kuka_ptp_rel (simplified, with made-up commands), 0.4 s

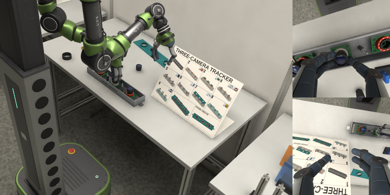R joints 0 -3 118 -40 -101 -116, 444 -293 271, 0 0 -100, -22 97 0, 51, tips 0 -35 145, 12 34 146, -12 34 147. L joints -52 8 71 -33 -100 -58, 361 -43 64, -1 -1 -100, 34 94 -1, 27, tips 0 23 145, 12 -21 146, -12 -21 146. Torso joints 816. Base. Camera -598 -1138 1123, 58 51 -63, 71 -70 8

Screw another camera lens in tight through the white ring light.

R: PTP_REL {A1 0.01, A2 0.04, A3 -0.07, A4 0.01, A5 0.02, A6 0.00}
R: GRIP(51.8)
L: PTP_REL {A1 1.03, A2 -8.96, A3 10.19, A4 -0.52, A5 30.58, A6 -40.70}
L: GRIP(12.4)
